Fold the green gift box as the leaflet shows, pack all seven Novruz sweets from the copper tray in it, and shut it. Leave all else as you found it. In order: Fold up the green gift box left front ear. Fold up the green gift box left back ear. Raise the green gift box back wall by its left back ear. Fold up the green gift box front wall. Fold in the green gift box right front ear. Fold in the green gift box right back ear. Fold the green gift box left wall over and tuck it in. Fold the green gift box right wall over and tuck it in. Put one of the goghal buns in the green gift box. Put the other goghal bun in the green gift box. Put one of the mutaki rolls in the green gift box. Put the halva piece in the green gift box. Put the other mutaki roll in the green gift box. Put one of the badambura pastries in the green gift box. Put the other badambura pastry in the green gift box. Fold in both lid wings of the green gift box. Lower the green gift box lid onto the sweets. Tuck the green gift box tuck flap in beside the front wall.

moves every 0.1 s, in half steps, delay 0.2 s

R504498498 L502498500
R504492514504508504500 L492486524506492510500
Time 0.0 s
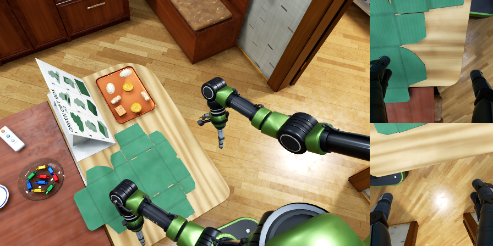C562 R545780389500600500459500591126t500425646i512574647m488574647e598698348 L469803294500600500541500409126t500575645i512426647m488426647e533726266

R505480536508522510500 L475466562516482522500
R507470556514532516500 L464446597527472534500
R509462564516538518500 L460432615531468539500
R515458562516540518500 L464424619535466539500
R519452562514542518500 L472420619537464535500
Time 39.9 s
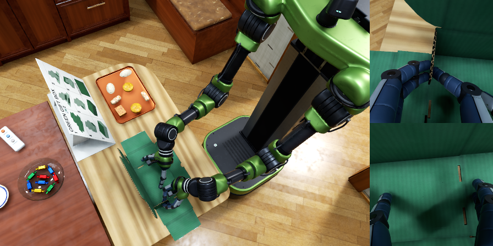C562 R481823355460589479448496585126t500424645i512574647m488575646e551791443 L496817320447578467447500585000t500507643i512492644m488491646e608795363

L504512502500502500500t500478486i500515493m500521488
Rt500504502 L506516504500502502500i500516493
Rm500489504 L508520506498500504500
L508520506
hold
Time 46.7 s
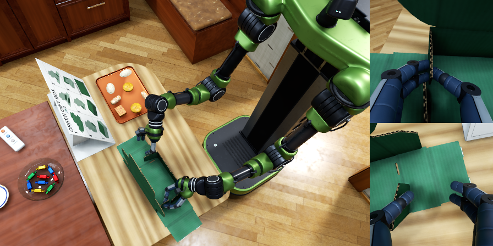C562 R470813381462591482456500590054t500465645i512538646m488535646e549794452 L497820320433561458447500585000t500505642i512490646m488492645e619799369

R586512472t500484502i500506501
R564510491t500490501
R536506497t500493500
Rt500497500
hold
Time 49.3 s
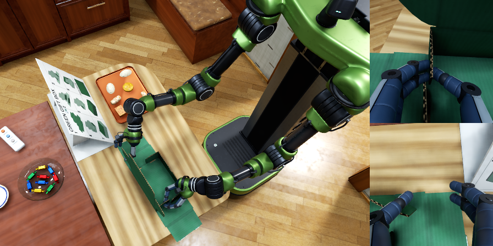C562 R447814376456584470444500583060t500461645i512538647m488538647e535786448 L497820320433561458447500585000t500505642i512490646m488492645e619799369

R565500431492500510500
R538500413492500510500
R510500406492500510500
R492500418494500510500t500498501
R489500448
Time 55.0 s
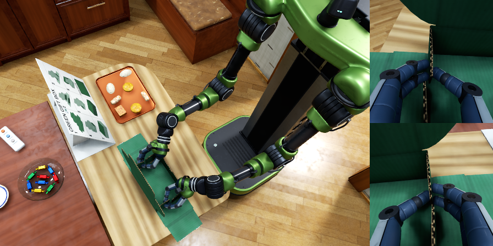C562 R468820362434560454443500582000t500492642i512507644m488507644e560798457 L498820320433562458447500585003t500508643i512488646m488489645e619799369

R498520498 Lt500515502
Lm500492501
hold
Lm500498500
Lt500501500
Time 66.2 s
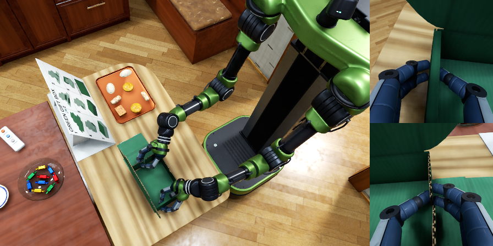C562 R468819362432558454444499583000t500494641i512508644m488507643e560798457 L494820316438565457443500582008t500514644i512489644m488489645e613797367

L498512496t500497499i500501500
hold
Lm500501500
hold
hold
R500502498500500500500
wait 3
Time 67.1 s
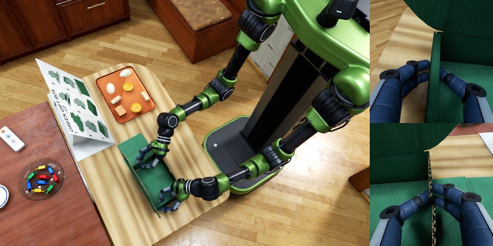C562 R468819362433559455444499583000t500494641i512507644m488507644e560798457 L494820316437564456443500582007t500514644i512489645m488489645e614798367

R500500500500500500500
hold
hold
hold
Rt500517491i500486494m500486494 Lt500494498i500504499m500504499
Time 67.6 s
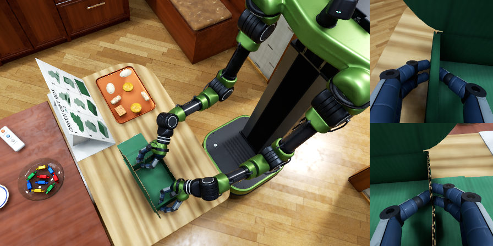C562 R467819362433560456444499583000t500494641i512507644m488507644e560798457 L494820316437564456443500582007t500514644i512489645m488489645e614798367

Rt500505498i500496499m500496499 Lt500483493i500512495m500512495
Rt500499500i500501500m500501500 L498512496t500473485i500520490m500520490
Rt500498500i500502500m500502500 Lt500472483i500521489m500521489
Rt500497500i500503500m500503500 Lt500472483i500522489m500522488
Rt500496500i500505500m500504500
Rt500485502i500513501m500513501
Rt500486503i500513502m500513502
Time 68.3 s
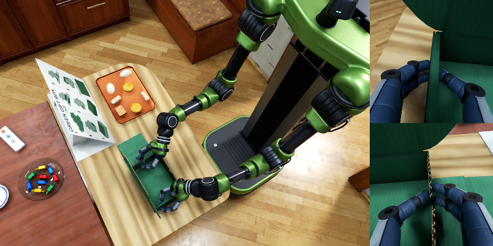C562 R467819362433559455444499583002t500491642i512510645m488510644e560798457 L494820316437564456443500582003t500511643i512491645m488491645e614797367

hold
Rt500495502i500506501
Rt500497501m500503501
hold
hold
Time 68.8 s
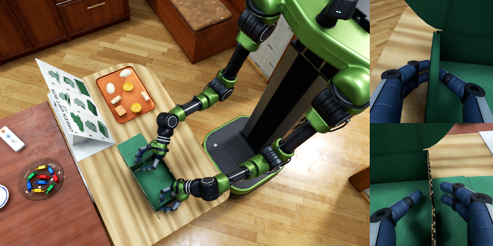C562 R467819362433559455444499583030t500476645i512523647m488523646e560798457 L494820316437564456443500582003t500511643i512491645m488491645e614797367

hold
R506468500500500498500t500498500i500502500m500502500
R512436500502500496500t500497500i500503500m500503500
R520414506502500494500m500503500
R526412518500500490500t500501500i500499500m500499500
R527420544494494474500m500499500 L498508496
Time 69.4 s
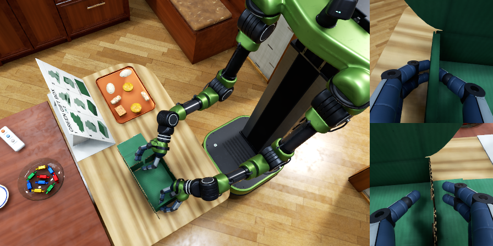C562 R469813362434560456444500583037t500472646i512527647m488526647e560798456 L494820316437564456443500582003t500511643i512491645m488491645e614798367

R525426576485486456500t500504500i500496500m500496500 L496504496496502506500
R522432618479480442500t500507498i500495499m500495499 L492498496
R521440642479480440500t500502500i500498500m500498500 L488492496496504506500
R516460614483484456500i500499500m500499500
R511478566
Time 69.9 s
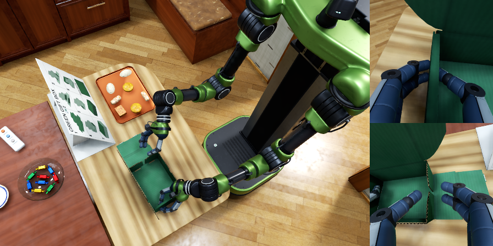C562 R474797376455571446441521578029t500477645i512523646m488523646e557798459 L493820316437564457443500582003t500511643i512491645m488491645e613797367

Lt500475485i500520489m500521489
Lt500480489i500516492m500516492
Lt500481491i500515493m500515493
hold
L500498500
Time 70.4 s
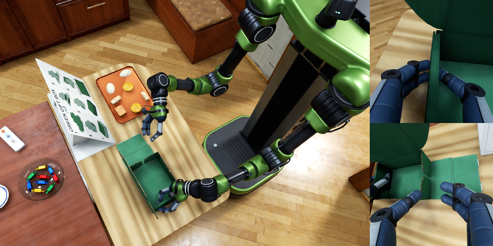C562 R476793387468573440441534573030t500476646i512523647m488523647e555798463 L492819315435562457444500583004t500511643i512491645m488491645e613797366

hold
R502498502 L502496500
hold
hold
hold
R477508540488494492500t500503499i500498499m500498499 L502498498504500504500
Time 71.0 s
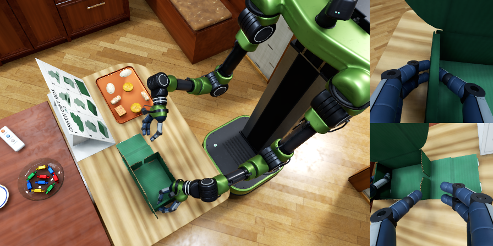C562 R476793387468573440441534573030t500476646i512523647m488523647e554798463 L492819315435562456444500583004t500512644i512491645m488491645e613797366

R449518579478490486500t500510497i500493498m500493498 L504498496508500508500
R428530603468486481500t500505500i500495500m500495500 L504498496512500510500
R422542603466486481500t500503501 L504498496514500510500
R418558588476490486500t500500501i500501501m500501501 L506500494514500510500t500478488i500517492m500518491
R417576566486494492500t500512495i500491497m500491497 L508500494516500512500t500475486i500519490m500521489
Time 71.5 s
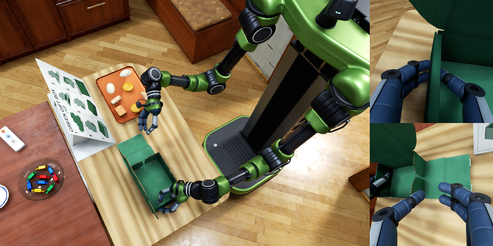C562 R470796397476569431440545566019t500483644i512519645m488519645e551797467 L492819315433562459444495583004t500512644i512491645m488491645e614797366

R428592527494496498500t500500501i500499500m500499500 L508500494516500512500t500472483i500521488m500523487
R444598493494496498500t500505498i500496499m500496499 L506500496514500510500
R477572464t500494503i500503502m500503502 L504500496510500508500i500521489
R505538450t500496501 L502500500504500504500
R517510458 L502504502496500498500
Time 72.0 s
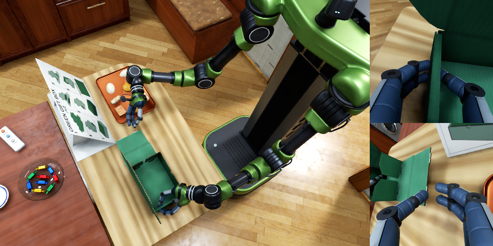C562 R454812408485560422440557556012t500486644i512515645m488515645e538792470 L493819314429561465445482582003t500511643i512492645m488491645e615798365

R515500472 L500510506488500492500
R512498484t500495502 L496514510484500490500
R508498488t500494502 L494518510482502488500
R508496490 L494522510480502488500
R508492488t500493501i500501500m500501500 L494524512480502490500
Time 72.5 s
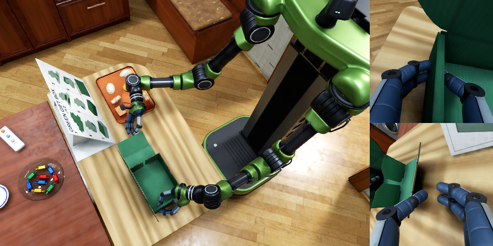C562 R455817401485559421440558555014t500485644i512517647m488517647e538791468 L493820314430562463444486582003t500511643i512492645m488489645e614797365

R514472476500498502500t500493501 L496524512484500496500m500523489
R519450460500496504500t500492501i500503500m500503500 L496522512488498500500
R525434444496492506500t500493501
R531432429494488508500t500492501i500504500m500505500
R531442419494486510500t500492500i500505500m500505500
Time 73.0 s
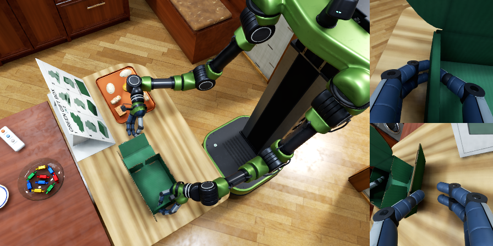C562 R456812397485559421438557554021t500479646i512518647m488518647e538792467 L492820314435564459446498584003t500511643i512491645m488490645e612797365

R530454409494486510500t500493500i500505500m500505500
R530470405494486510500t500491500i500507500m500506500
R528482407494486510500t500492500m500505500
R521494436
R511496466498494504500t500497500
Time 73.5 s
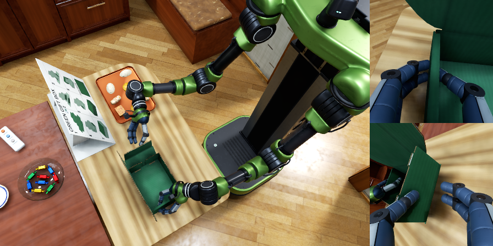C562 R463801380489555417430555546037t500470646i512524647m488524647e538790461 L492820314435564459446499584003t500511643i512491645m488490645e612797365

Rt500500499 L498522508
Rt500502500
Rt500503500
Rt500503500
Rt500503500
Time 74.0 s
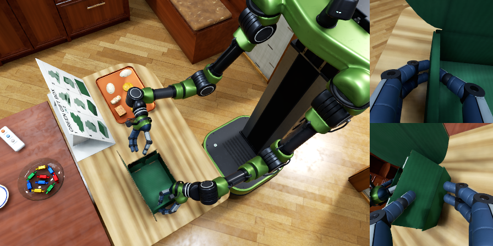C562 R465800372491554416426553542045t500466645i512528647m488528647e537789457 L492820314435564459446499584003t500511643i512491645m488490645e612797365

R498502500t500503500
hold
Rt500502500
R498500500
hold
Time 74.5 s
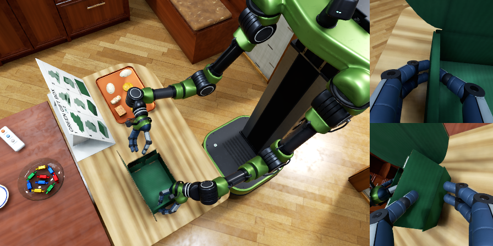C562 R465800372491554416426553542040t500470645i512528647m488528647e537789457 L492820314435564459446499584003t500511643i512491645m488490645e612797365

hold
hold
R503512472486510496500t500490501i500508500m500508500
R509526446476522490500t500493501i500504500m500504500
R511540434476530484500t500486500i500510500m500510500
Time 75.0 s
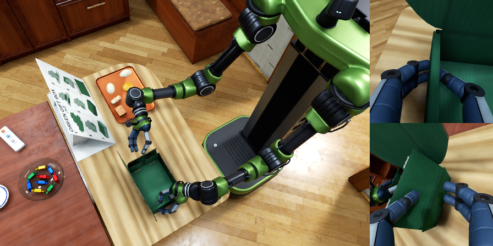C562 R465800372491554416426553542039t500472645i512528647m488528647e537789457 L492820314435564459446499584003t500511643i512491645m488490645e612797365

R505544442482530484500t500496500i500500499m500500499
R499540462486520486500i500499500m500499500
R496536478486510490500t500503500i500495500m500495500
R494530490486502492500t500512500i500495500m500495500
R492528496484498494500i500492500m500492500
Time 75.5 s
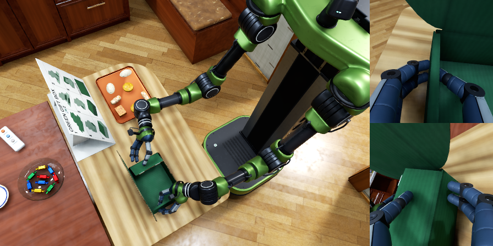C562 R466806361481543411439565544056t500461646i512534646m488534646e543792456 L492820314435564459446499584003t500511643i512491645m488490645e612797365

R494528500484496494500t500512500i500495500m500499500
R494532500482494494500t500513499i500492500
R496532500482494494500t500501499i500495500m500501500
R498530502484496496500t500503499i500499500m500499500
R502520496508500502500t500508497i500498499m500493499
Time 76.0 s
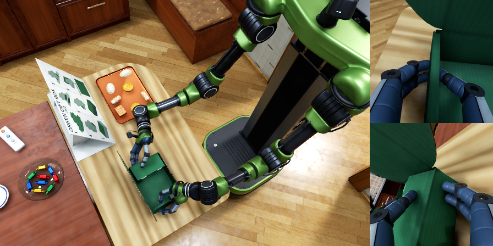C562 R465811360484532407442573536043t500469647i512526647m488531647e540790455 L492820314435564459446499584003t500511643i512491645m488490645e612797365

R508510490536504509500t500510498
R512502482556508517500
R514500480564512519500
R514502484564512519500t500507499i500498500m500492499
R512508488564512519500i500495499m500493499
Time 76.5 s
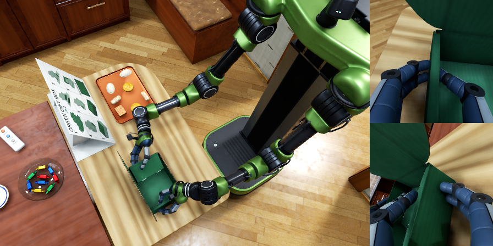C562 R465814359482541411440567543039t500471645i512522646m488531646e540791454 L492820314435564459446499584003t500511643i512491645m488490645e612797365

R512514492562512517500
R512522494560512515500i500493498m500495499
R510532498558514511500i500492498
R508540498554514507500t500504499i500490497m500496499
R506542500552516503500t500504499
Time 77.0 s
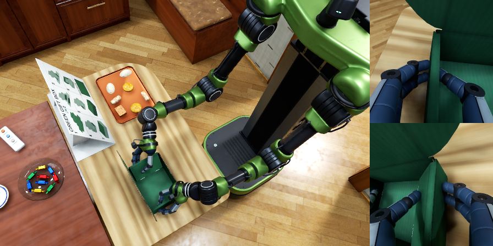C562 R466816357467572439438532572033t500475645i512524646m488527646e545792451 L492820314435564459446499584003t500511643i512491645m488490645e612797365

R504536502548514501500t500507498i500488497m500495499
R502526504536510499500t500506499i500489498m500494499
R500516508t500507499i500488498m500494500
R498512510t500506499i500488498m500494500
R498510510t500508498i500487497m500494499
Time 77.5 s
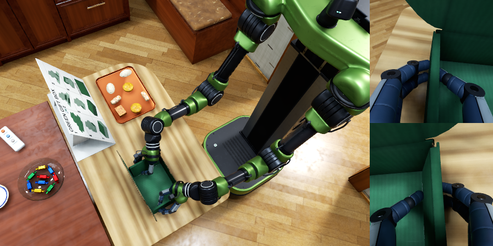C562 R467823358460587471445502584024t500480643i512520645m488522644e544789444 L492820314435564459446499584003t500511643i512491645m488490645e612797365

R498510510t500510497i500487496
R498508508t500512497i500487496m500495498
R498508508t500513496m500494498
R498506508
R498504508t500514495i500486495m500493498
R500502508
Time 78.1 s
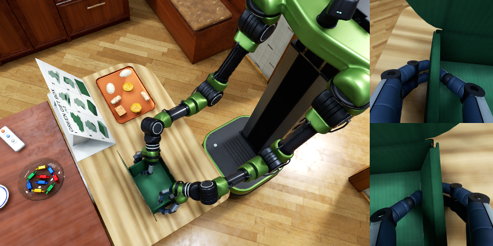C562 R467823358460588474446500584023t500478644i512518645m488519645e544789443 L492820314435564459445499584003t500511643i512491645m488490645e612797365

Rt500516495i500485495
Rt500517494i500484494m500492497
hold
Rt500517494i500483494m500491497
Rt500518494i500481493m500488496
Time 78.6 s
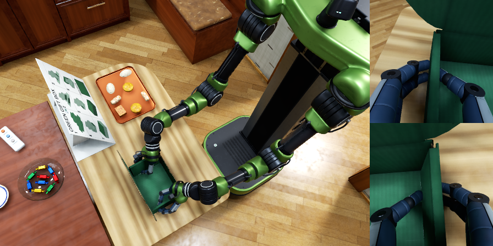C562 R467823359460588474446500584021t500479644i512518645m488518645e544789443 L492820315435564459446499584003t500511643i512491645m488490645e612797365

R500502504t500518493i500480492m500488495
Rt500517493i500479491m500487495
Rt500516493i500479491m500486495
Rt500511496i500479491m500486495
Rt500511496i500478491m500486495
